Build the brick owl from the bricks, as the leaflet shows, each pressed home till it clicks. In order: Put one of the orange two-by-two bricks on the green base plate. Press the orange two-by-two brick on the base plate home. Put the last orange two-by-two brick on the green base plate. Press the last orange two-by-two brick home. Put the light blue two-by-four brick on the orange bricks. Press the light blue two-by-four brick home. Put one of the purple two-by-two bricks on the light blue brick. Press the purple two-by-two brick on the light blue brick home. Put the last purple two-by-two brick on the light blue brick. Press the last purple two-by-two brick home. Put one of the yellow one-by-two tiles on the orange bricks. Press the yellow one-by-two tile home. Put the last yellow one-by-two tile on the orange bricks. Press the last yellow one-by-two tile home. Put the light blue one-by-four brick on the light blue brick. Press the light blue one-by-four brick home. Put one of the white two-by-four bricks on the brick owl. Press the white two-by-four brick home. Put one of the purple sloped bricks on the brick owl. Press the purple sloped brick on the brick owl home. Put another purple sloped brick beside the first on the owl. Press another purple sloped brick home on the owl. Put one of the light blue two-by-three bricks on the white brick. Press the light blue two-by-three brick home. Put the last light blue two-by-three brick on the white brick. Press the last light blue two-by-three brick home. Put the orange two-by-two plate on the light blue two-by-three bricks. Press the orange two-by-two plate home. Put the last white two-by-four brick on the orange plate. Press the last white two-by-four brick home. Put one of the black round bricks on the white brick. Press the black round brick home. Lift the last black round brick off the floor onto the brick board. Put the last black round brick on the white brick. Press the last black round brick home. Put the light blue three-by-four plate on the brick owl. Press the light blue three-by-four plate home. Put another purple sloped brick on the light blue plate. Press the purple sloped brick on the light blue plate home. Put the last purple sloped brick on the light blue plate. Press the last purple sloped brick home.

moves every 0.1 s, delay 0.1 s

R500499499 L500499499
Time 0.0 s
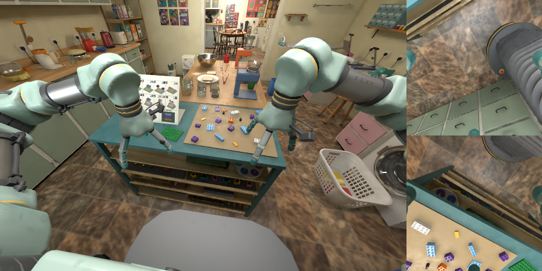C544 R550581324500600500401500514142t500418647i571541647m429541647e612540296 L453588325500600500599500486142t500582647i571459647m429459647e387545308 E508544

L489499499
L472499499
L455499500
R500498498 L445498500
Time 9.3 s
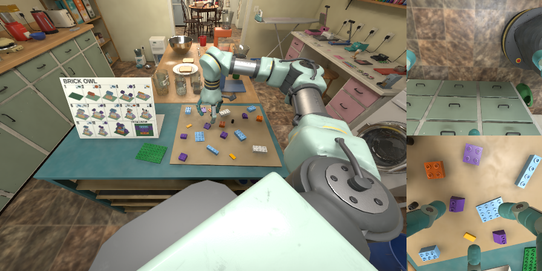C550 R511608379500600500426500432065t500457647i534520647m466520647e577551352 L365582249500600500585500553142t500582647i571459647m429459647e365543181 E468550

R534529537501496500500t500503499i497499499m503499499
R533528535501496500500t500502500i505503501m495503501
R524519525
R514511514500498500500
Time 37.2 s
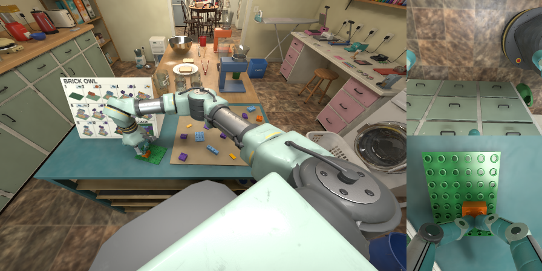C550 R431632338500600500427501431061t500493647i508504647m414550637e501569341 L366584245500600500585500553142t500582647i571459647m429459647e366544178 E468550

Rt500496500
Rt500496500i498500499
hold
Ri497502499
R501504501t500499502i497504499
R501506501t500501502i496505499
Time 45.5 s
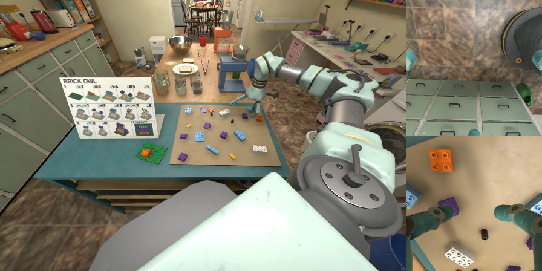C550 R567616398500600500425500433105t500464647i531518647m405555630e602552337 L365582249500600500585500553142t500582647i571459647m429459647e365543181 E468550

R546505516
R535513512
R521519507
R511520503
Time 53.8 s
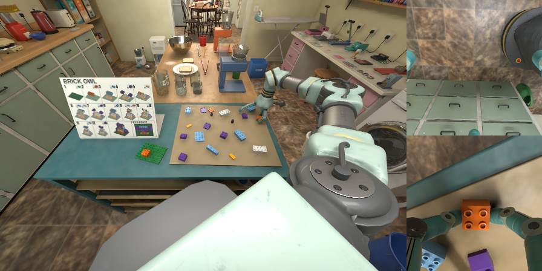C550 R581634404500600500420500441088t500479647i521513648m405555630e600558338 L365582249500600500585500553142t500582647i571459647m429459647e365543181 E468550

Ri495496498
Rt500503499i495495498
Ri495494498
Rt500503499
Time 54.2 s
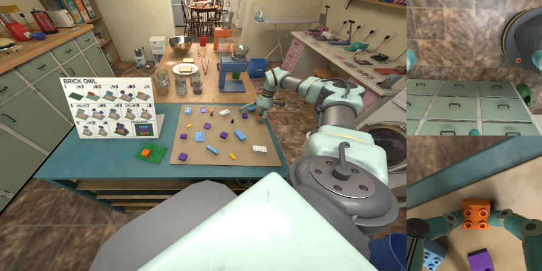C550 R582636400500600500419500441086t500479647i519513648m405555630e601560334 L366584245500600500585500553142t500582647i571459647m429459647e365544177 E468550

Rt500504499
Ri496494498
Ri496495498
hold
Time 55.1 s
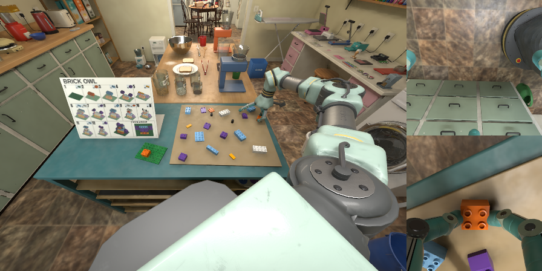C550 R581634404500600500420500441086t500479647i519512647m405555630e600558338 L365582249500600500585500553142t500582647i571459647m429459647e365543181 E468550

R500492499t500505499
R500489499t500506499i495493498
R501485499t500507498i493491497
R501482499t500507497i491489495
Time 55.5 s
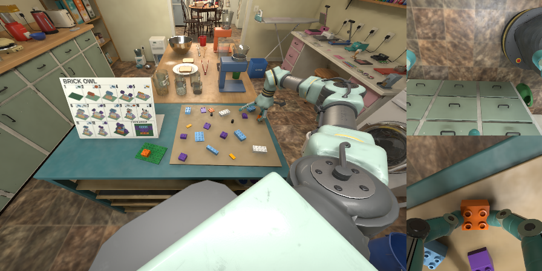C550 R581632404500600500420500441085t500480647i519512648m405555630e600557338 L365582249500600500585500553142t500582647i571459647m429459647e365543181 E468550

R501478499t500507497i490487494
R500476499t500508496i489486493
R500480499
hold
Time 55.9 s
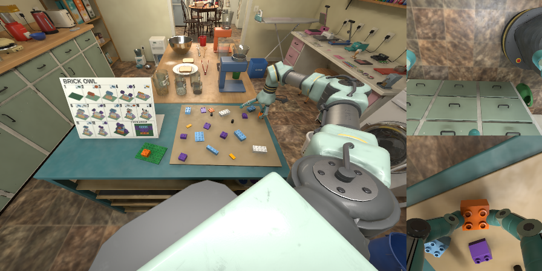C550 R581626404500600500420500441085t500481647i519511648m405555630e601555337 L365582249500600500585500553142t500582647i571459647m429459647e365543181 E468550

hold
R500497499
hold
hold
R493497495
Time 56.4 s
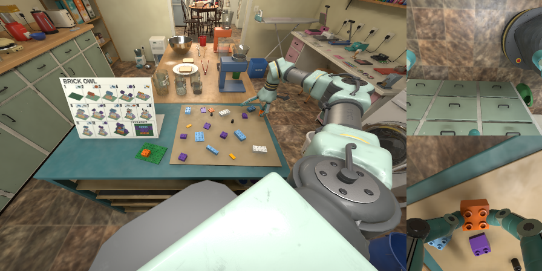C550 R581624404500600500420500441085t500481646i519511648m405555630e601555337 L365582249500600500585500553142t500582647i571459647m429459647e365543181 E468550

R486496492
R476496488e500496500
R468497485
R458497481500499501500
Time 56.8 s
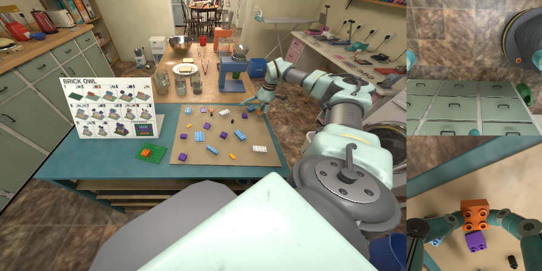C550 R576623402500600500420500441085t500481646i519511648m405555630e602554337 L365582249500600500585500553142t500582647i571459647m429459647e365542181 E468550

R452498478499499501500
R447498475
R445499474499499501500
R444499473
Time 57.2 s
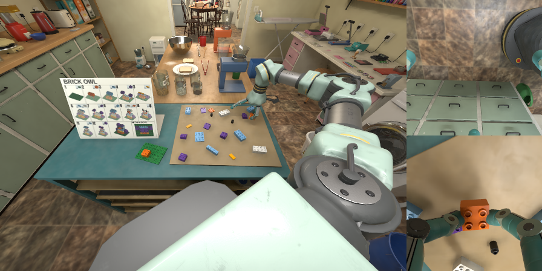C550 R561624396500600499420499440085t500481646i519511648m405555630e600554338 L365583249500600500585500553142t500582647i571459647m429459647e365543181 E468550

R445499473499499501500
R445499474
R445499475499499501500
R444498475e474503517
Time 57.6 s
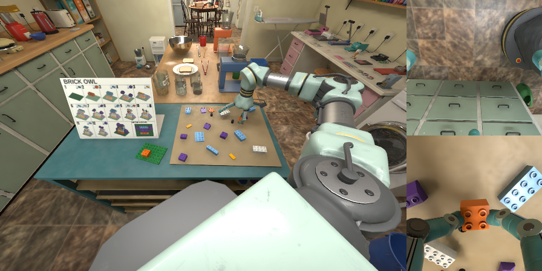C550 R544624388499600499421499439085t500481646i519511648m405555630e596556342 L365583249500600500585500553142t500582647i571459647m429459647e365543181 E468550

R444498474499499500500
R444498474499499500500
R444498475499499501500
R444499475499499501500
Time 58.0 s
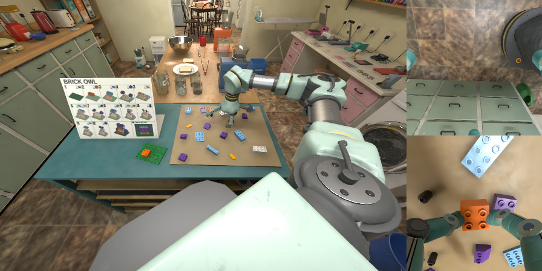C550 R526624380499600498421498438085t500481646i519511648m405555630e587557347 L365583249500600500585500553142t500582647i571459647m429459647e365543181 E468550

R445499474499499501500
R445499474
R445499475499499501500
R445499475
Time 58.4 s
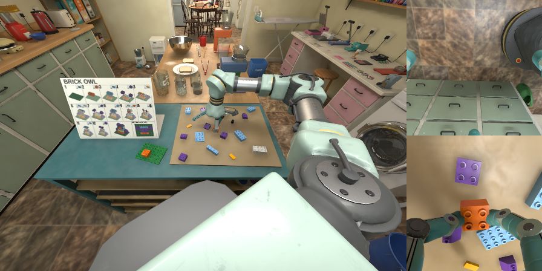C550 R509624372499600497422497438085t500481646i519511648m405555630e575559352 L365583249500600500585500553142t500582647i571459647m429459647e365543181 E468550

R445499475499499501500
R445499475
R444499475499498501500
R445499475e446503508
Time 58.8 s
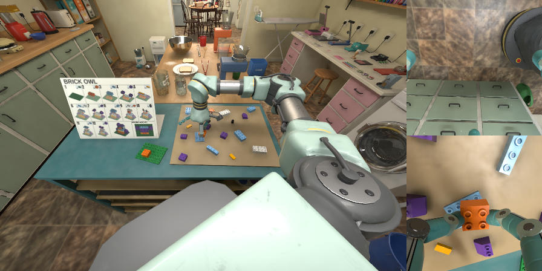C550 R491624365498600496422496437085t500481646i519511648m405555630e560562356 L365583249500600500585500553142t500582647i571459647m429459647e365543181 E468550

R445499475
R445498475
R446498475499499501500
R446498475
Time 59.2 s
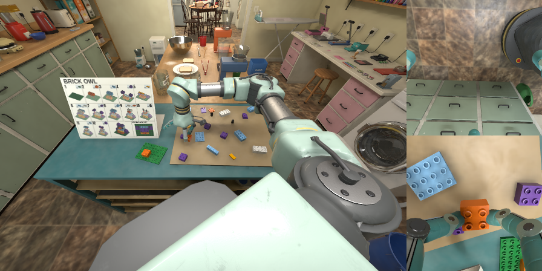C550 R474624357498600495423495436085t500481646i519511648m405555630e543562357 L365583249500600500585500553142t500582647i571459647m429459647e365543181 E468550

R446499475
R446499475499499501500
R446499476
R446499476
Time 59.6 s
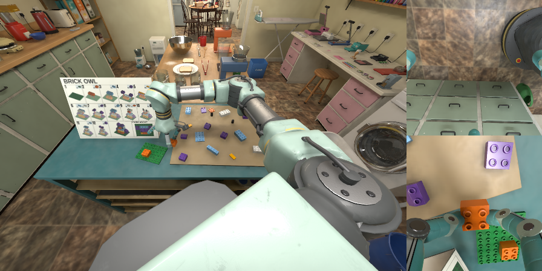C550 R456624349498600494424494435085t500481646i519511648m405555630e526563355 L365583249500600500585500553142t500582647i571459647m429459647e365543181 E468550

R448500477500499501500
R457506480
R468514485500499501500
R481520490
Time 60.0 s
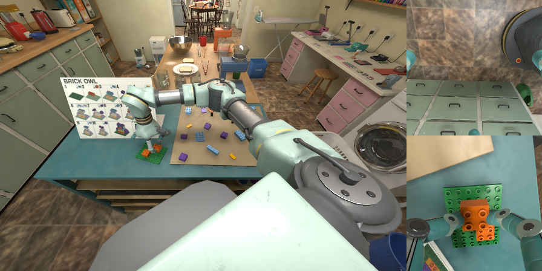C550 R442626338497600493424494435085t500481646i519511648m405555630e513567346 L366585245500600500585500553142t500582647i571459647m429459647e366545177 E468550

R491521495
R498515498
hold
hold
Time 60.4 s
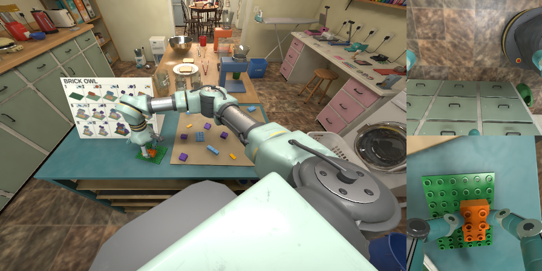C550 R438633337497600493425493435085t500481646i519511648m405555630e511570345 L366585245500600500585500553142t500582647i571459647m429459647e366544177 E468550

hold
hold
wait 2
R503499500
hold
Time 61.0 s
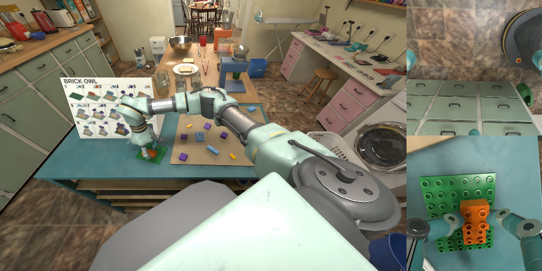C550 R438633337497600493425493435085t500481646i519511648m405555630e511571345 L366585245500600500585500553142t500582647i571459647m429459647e366545177 E468550

R503499500
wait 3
R501499500
R500501500500500499500
R499502500
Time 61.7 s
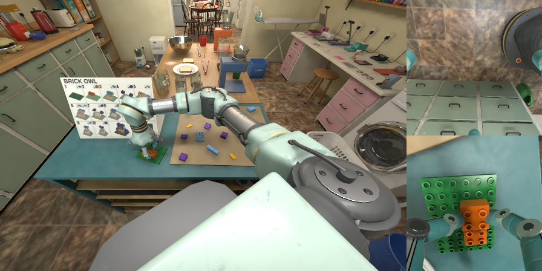C550 R438633337497600493425493435085t500481646i519511648m405555630e511571345 L366585245500600500585500553142t500582647i571459647m429459647e366545177 E468550

R499503500
R499503500
R499503500
hold
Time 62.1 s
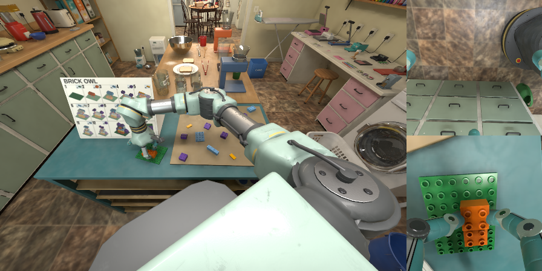C550 R438635337498600493425494435085t500481646i519511648m405555630e510571344 L366585245500600500585500553142t500582647i571459647m429459647e366545177 E468550

hold
R501499500
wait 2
R501499500
R501500500
hold
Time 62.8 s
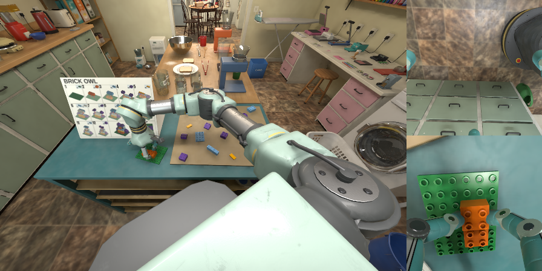C550 R437635338498600493425494435085t500481646i519511648m405555630e509571344 L366585245500600500585500553142t500582647i571459647m429459647e366545177 E468550

R501501499
hold
R501501499
R501501500
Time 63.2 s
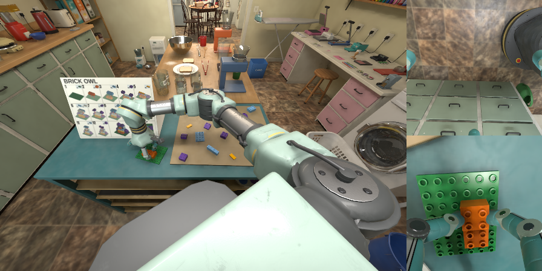C550 R437636337498600493425494435085t500481646i519511648m405555630e509572344 L366585245500600500585500553142t500582647i571459647m429459647e366545177 E468550

R501501500
R501501500
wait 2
R501500500
R501499500
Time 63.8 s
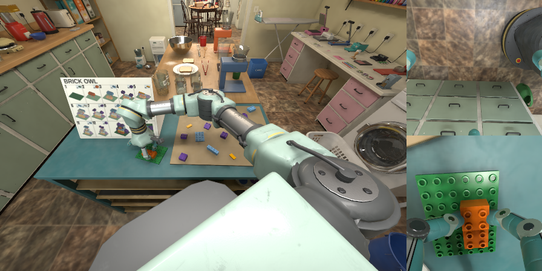C550 R437636338498600493425494435085t500480646i519511648m405555630e509572344 L366585245500600500585500553142t500582647i571459647m429459647e366545177 E468550

R501498500
R501498500500500501500
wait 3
Rt500488499i508504499
Rt500491498i506504499
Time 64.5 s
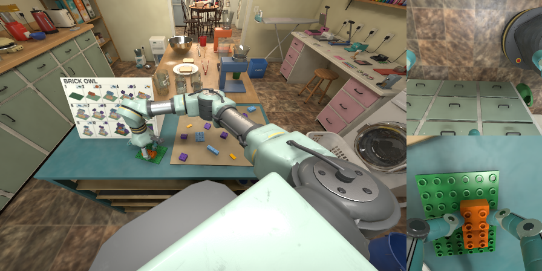C550 R437636338497600493425493435085t500480646i519511648m405555630e509572344 L366585245500600500585500553142t500582647i571459647m429459647e366544177 E468550

Rt500492497i506504498
Rt500491500i509506500
Rt500494502i506504501
Ri503502501
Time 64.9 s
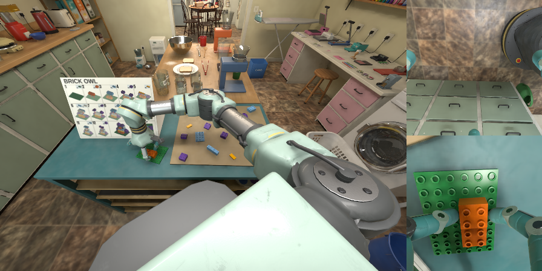C550 R437636338497600493425493435101t500467645i528516646m405555630e509572344 L366585245500600500585500553142t500582647i571459647m429459647e366545177 E468550

Rt500500501
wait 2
R502495499
R502491499
R502486499
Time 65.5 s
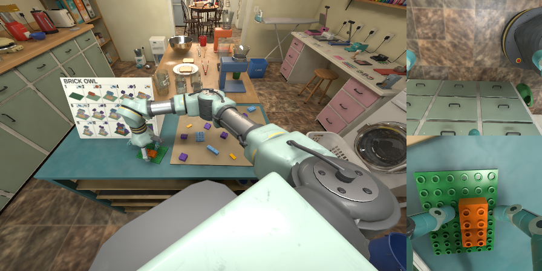C550 R437635338497600493425493435103t500466646i529517647m405555630e509571344 L366585245500600500585500553142t500582647i571459647m429459647e366545177 E468550

R502483499
R504483498504498498500
R506485496507496497500
R506489496507495497500
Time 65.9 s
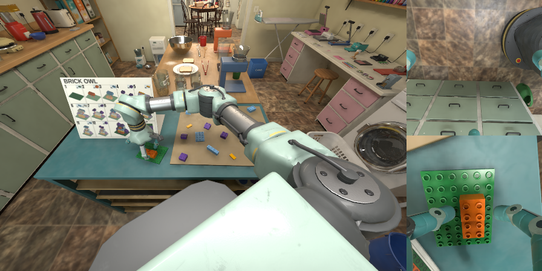C550 R438631337499600496426496433103t500466646i529517647m405555630e509568345 L366585245500600500585500553142t500582647i571459647m429459647e366545177 E468550

hold
hold
R502498499501500500500
hold
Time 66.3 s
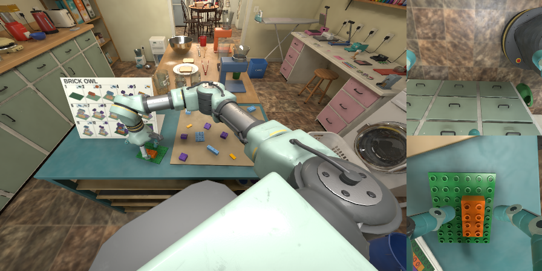C550 R438629337500600500428500431103t500466646i529517647m405555630e509566345 L366585245500600500585500553142t500582647i571459647m429459647e366545177 E468550

hold
R502499500
hold
Rt500509501i492495500
Rt500506504i494496502
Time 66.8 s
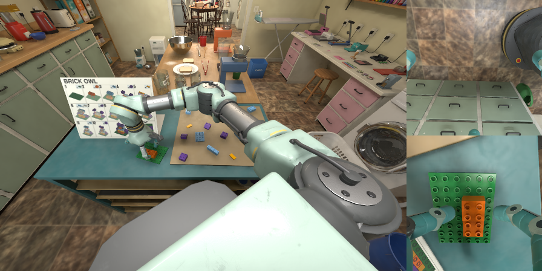C550 R439629337500600500427500431100t500468647i528516647m405555630e509566345 L366585245500600500585500553142t500582647i571459647m429459647e366545177 E468550

Rt500506504i494496502
Rt500510501i494496501
Rt500514499i493496501
Rt500516497i492495500
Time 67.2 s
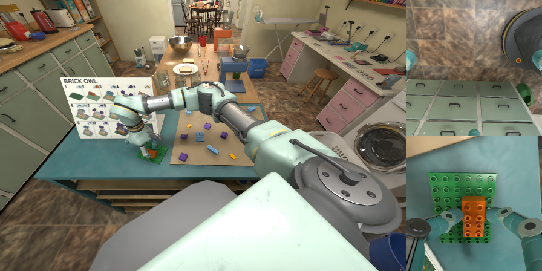C550 R439629337500600500427500431085t500481649i520511649m405555630e509566345 L366585245500600500585500553142t500582647i571459647m429459647e366545177 E468550

Rt500511497i491495498
Ri489494497
hold
Rt500501500
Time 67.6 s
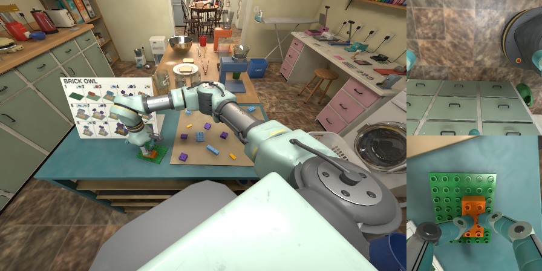C550 R439629337500600500427500431069t500491647i509505647m405555630e509566345 L366585245500600500585500553142t500582647i571459647m429459647e366545177 E468550

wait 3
R503501500
R504503500500501500500
R505505500
R504506500
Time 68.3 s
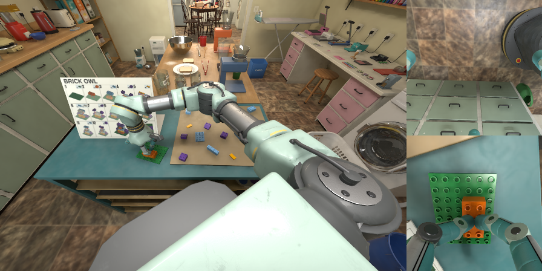C550 R439630337500600500427500432068t500492647i507504647m405555630e509567345 L366585245500600500585500553142t500582647i571459647m429459647e366545177 E468550

R503506500
R502505500
R501505500
R501507500
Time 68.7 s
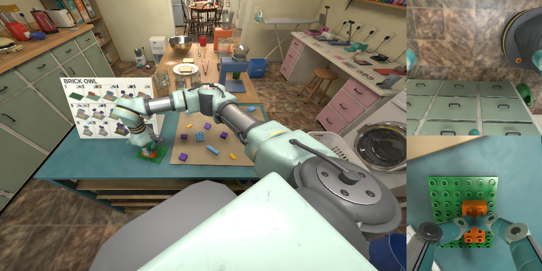C550 R439631337500600500427500432068t500492647i507504647m405555630e509567345 L366585245500600500585500553142t500582647i571459647m429459647e366544177 E468550

R502508500i500499500
R502509500
R502509500
hold
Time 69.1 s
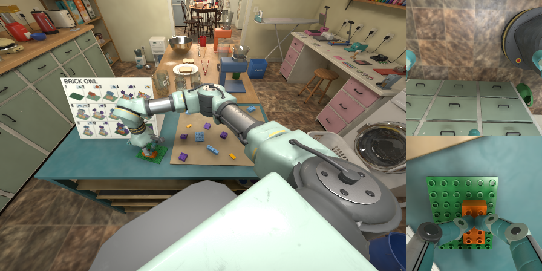C550 R439632337500600500427500432068t500492646i507504646m405555630e509568345 L366585245500600500585500553142t500582647i571459647m429459647e366545178 E468550

hold
Ri501498501
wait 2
R501505500
R501502500
R501499500
R501497500
R502494500i501501500
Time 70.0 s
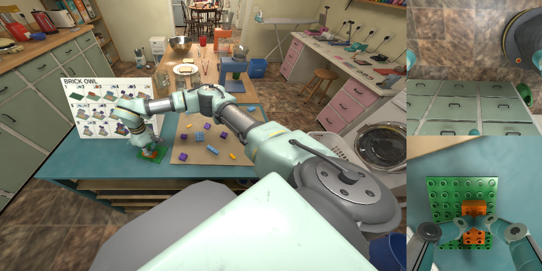C550 R439632337500600500427500432068t500491647i507504647m405555630e509568345 L366585245500600500585500553142t500582647i571459647m429459647e366545178 E468550

R502491500
R500486500
R497481500i499500500
R495478501
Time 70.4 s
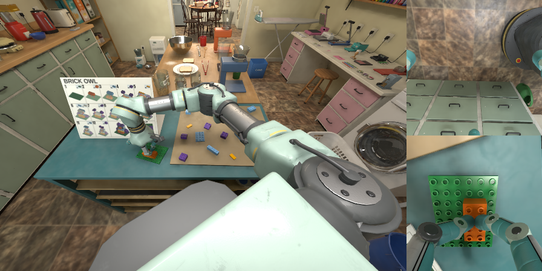C550 R438628341500600500427500432069t500492647i508505647m405555630e508564349 L365583249500600500585500553142t500582647i571459647m429459647e366543181 E468550

R494477501
R494478502
R494479501
R496484501
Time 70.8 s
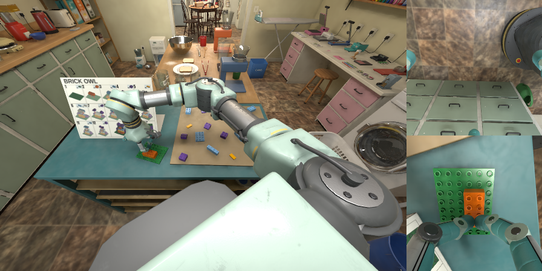C550 R437623338500600500427500432068t500492647i507505647m405555630e507561345 L366585245500600500585500553142t500582647i571459647m429459647e366545177 E468550

hold
hold
hold
hold
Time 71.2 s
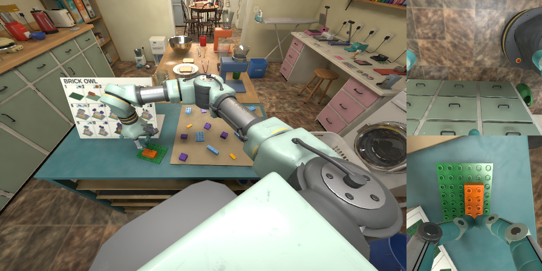C550 R436620338500600500427500432068t500492647i507505647m405555630e506560345 L366585245500600500585500553142t500582647i571459647m429459647e366545177 E468550

R504504499
R506509498
R509514498
R509515498
R510515498
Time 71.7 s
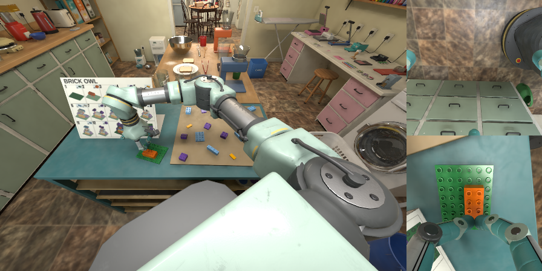C550 R437623338500600500427500432068t500492647i507505647m405555630e508562345 L366585245500600500585500553142t500582647i571459647m429459647e366545177 E468550

R509515497
R509515497
R509514497
R507512498
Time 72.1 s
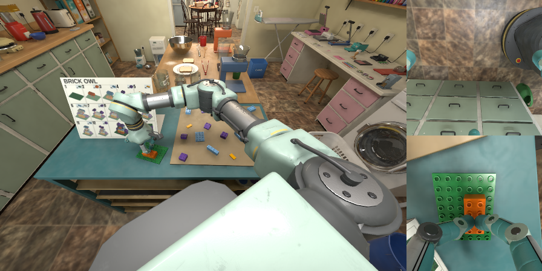C550 R439628337500600500427500432068t500492647i507505647m405555630e510566345 L366585245500600500585500553142t500582647i571459647m429459647e366545177 E468550

R505508499
R503505500
R502504500
R502504500
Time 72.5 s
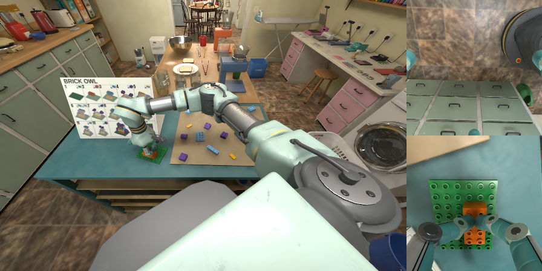C550 R441631337500600500427500432068t500492647i507505647m405555630e511567345 L366585245500600500585500553142t500582647i571459647m429459647e366545177 E468550

R502504500
R502504500
R502505499i500499499
R501506499i500498499
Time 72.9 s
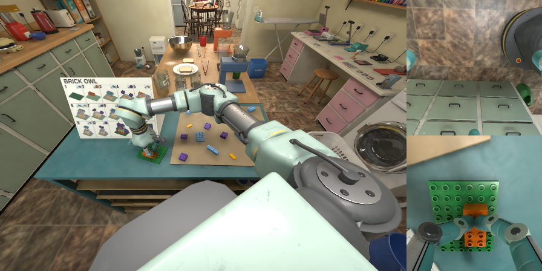C550 R441632337500600500427500432068t500492646i507505647m405555630e511568346 L366585245500600500585500553142t500582647i571459647m429459647e366545177 E468550

R501507499
Rt500499501i500499500
Rt500498501
Rt500497502
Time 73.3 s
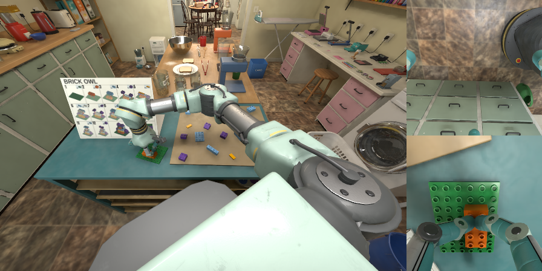C550 R441632337500600501427501432067t500493646i507505646m405555630e510568346 L366585245500600500585500553142t500582647i571459647m429459647e366545177 E468550

Rt500497503
Rt500497503
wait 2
R501505499
R501502499
R501499499t500496501
R501497499t500496500
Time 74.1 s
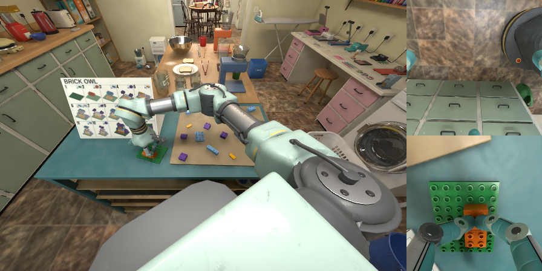C550 R440632337501600500427501432068t500492647i507505647m405555630e510568346 L366585245500600500585500553142t500582647i571459647m429459647e366545178 E468550

R501494499
R501490499t500499499
R499485500t500502500
R496482501
